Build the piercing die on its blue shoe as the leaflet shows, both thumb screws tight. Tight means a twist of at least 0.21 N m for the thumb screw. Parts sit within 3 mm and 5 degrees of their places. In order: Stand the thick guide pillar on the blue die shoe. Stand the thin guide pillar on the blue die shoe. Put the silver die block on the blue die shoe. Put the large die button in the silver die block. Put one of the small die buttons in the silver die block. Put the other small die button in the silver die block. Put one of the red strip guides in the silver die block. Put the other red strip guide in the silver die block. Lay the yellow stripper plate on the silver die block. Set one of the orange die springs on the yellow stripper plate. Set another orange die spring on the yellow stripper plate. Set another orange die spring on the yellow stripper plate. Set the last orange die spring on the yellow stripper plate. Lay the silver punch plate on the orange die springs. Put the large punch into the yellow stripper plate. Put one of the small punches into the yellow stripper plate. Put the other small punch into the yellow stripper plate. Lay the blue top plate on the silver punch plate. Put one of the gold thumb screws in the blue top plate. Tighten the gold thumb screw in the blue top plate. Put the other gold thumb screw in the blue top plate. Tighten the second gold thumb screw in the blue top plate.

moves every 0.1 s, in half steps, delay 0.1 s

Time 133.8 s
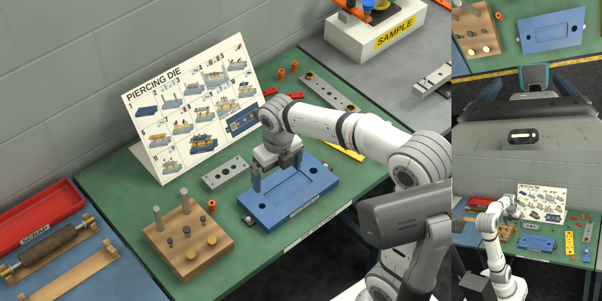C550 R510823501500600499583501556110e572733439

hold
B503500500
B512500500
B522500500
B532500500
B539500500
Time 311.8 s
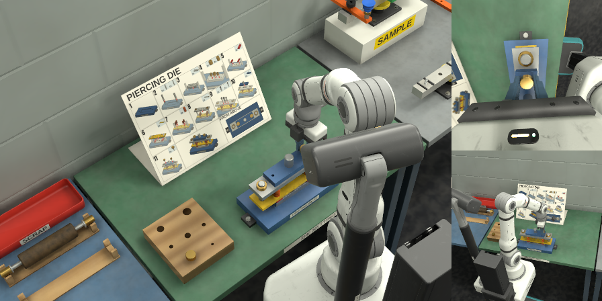C550 R531851546500600499548499412026e552733478

R500502500500618500500
R500502500500618500500
R500502500500620500500
R500502500500616500500
R500502500500596500500
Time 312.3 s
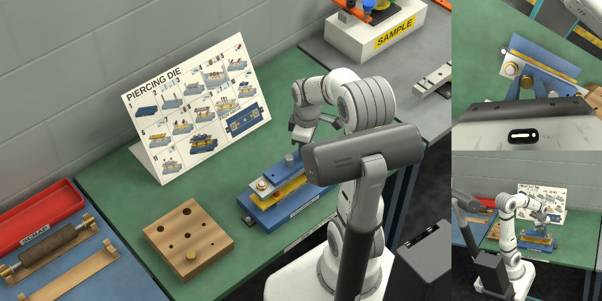C550 R531851546500600499455499411026e552733478

R500502500500570500500
R500502500500538500500
R500502500500514500500
hold
hold
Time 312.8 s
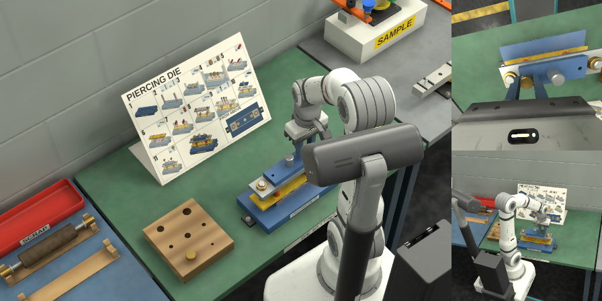C550 R531851546500600499416499446026e552733478

R500502500500500500510
R500502500500500500507
hold
R501500498
R501500498500488500500
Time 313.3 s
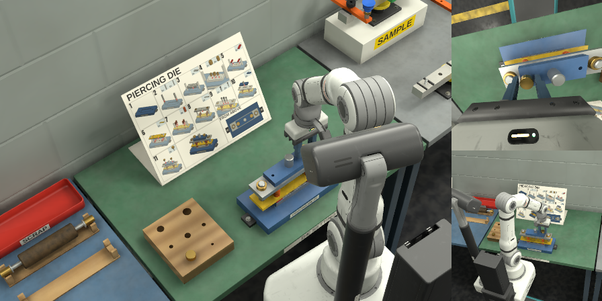C550 R531852546500600499416499446033e552734478

R500500500500464500500
R500500500500434500500
R500500500500404500500
R500500500500386500500
R500500500500380500500
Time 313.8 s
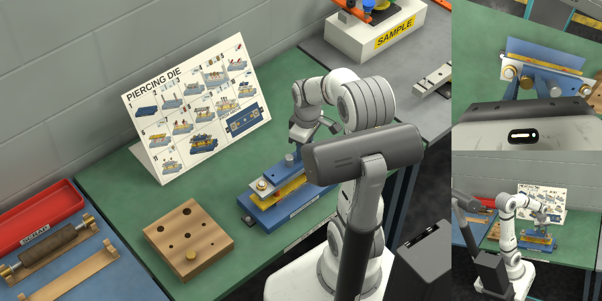C550 R531852546500600499457499410033e552733478

R500498500500380500500
R500498500500380500500
R500500500500380500500
R500500500500380500500
R500500500500380500500
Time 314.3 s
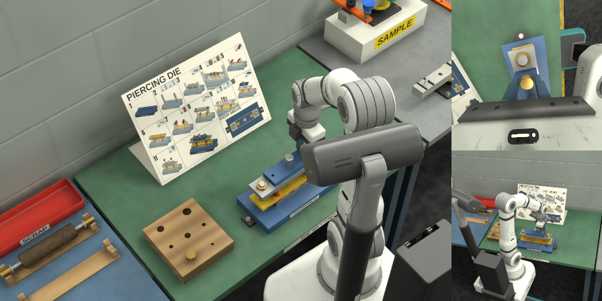C550 R531852546500600499561499421033e552733478

R500500500500380500500
R500500500500380500500
R500500500500380500500
R500500500500380500500
R500500500500380500500
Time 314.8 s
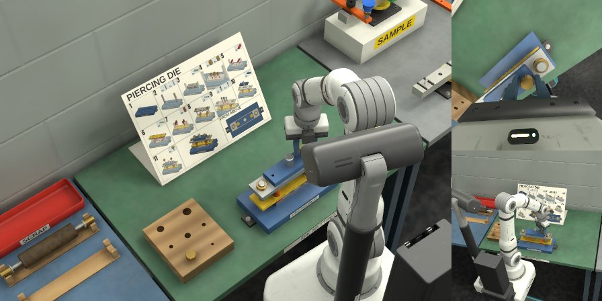C550 R531852546500600499598501518033e552733478

R500500500500380500500
R500500500500380500500
R500500500501380498500
R500500500501380498500
R500498500500378500500
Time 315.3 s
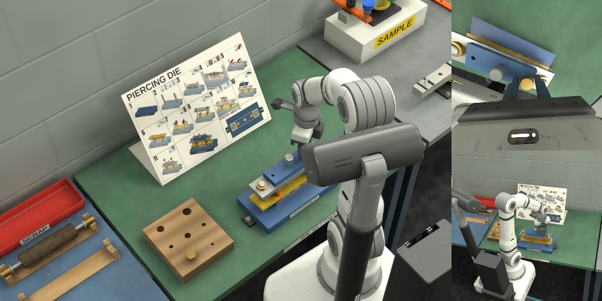C550 R531852546500600499529501596033e552733478

R500498500500380500500
R500500500500380500500
R501500498500380500500
R502500501500380500500
R500500500500380500500
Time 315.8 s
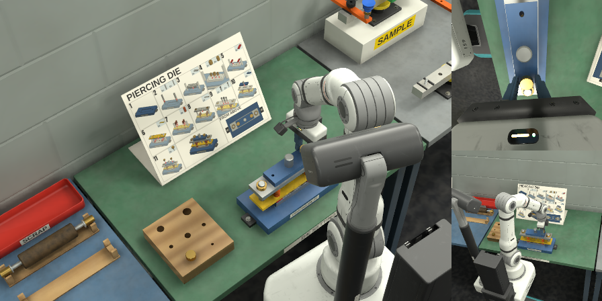C550 R531852546500600499428500569033e552733478

R500500500500392500500
R500500500500416500500
R500500500500446500491
R500500500500476500500
hold
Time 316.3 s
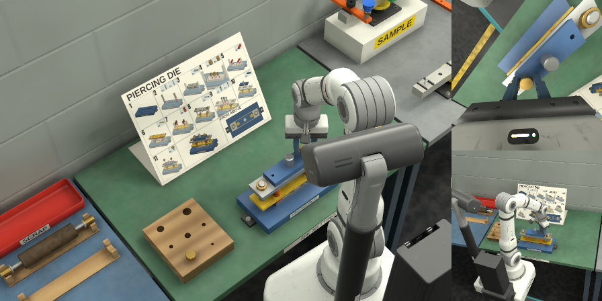C550 R531852546500600499400500500032e552733478

R500500500500500500491
hold
R500500500500500500491
R500500500500514500500
R500500500500538500500
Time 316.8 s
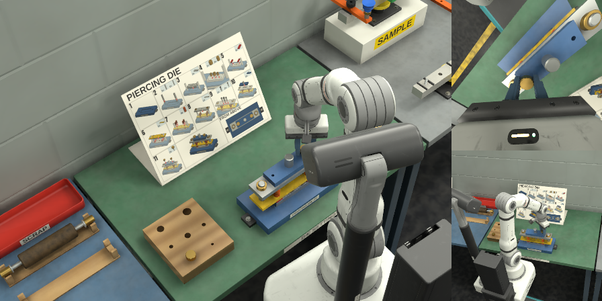C550 R531852546500600499400500500027e552733478

R500500500500568500500
R500500500500596500500
R500500500500614500500
R500500500500620500500
R500500500500620500500
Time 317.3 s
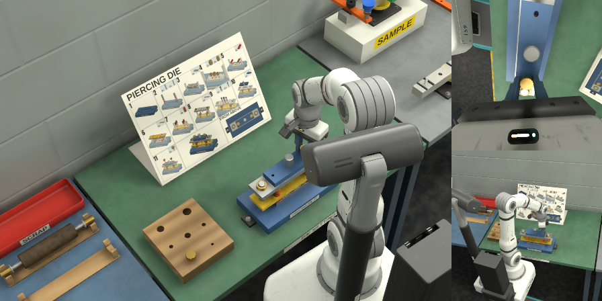C550 R531852546500600499429500571027e552733478

R500500500500620500500
R500500500500620500500
R500500500500620500500
R500500500500620500500
R500500500500620500500
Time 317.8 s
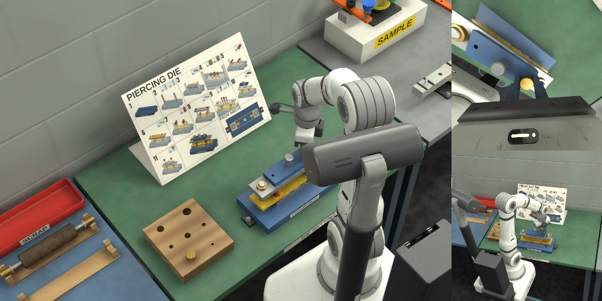C550 R531852546500600499530501595027e552733478

R500500500500620500500
R500500500500622500500
R500500500500622500500
R500500500500620500500
R500500500500620500500
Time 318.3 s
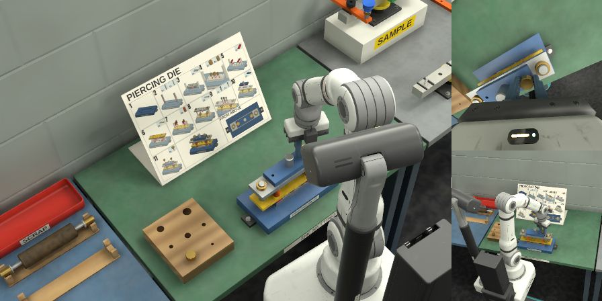C550 R531852546500600499599500516027e552733478

R500500500500620500500
R500500500500620500500
R500500500500620500500
R500500500500622500500
R500500500500622500500
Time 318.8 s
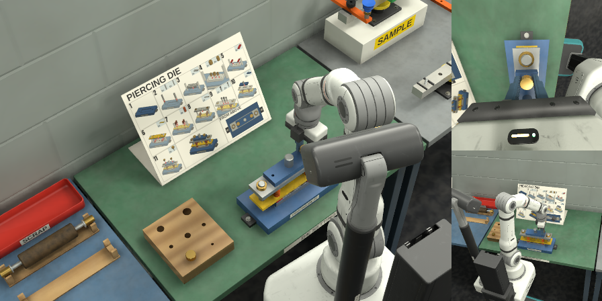C550 R531852546500600499559500419027e552733478

R500500500500620500500
R500500500500620500500
R500500500500620500500
R500500500500620500500
R500500500500608500500
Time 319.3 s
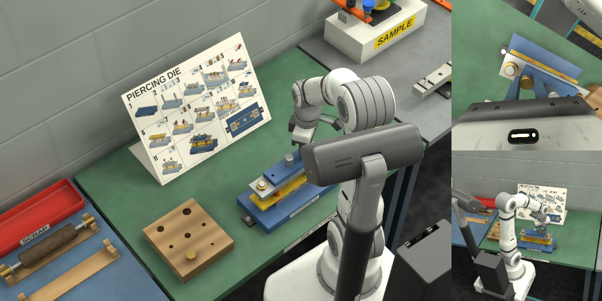C550 R531852546500600499455499411027e552733478

R500500500500584500500
R500500500500554500500
R500500500500524500500
hold
hold
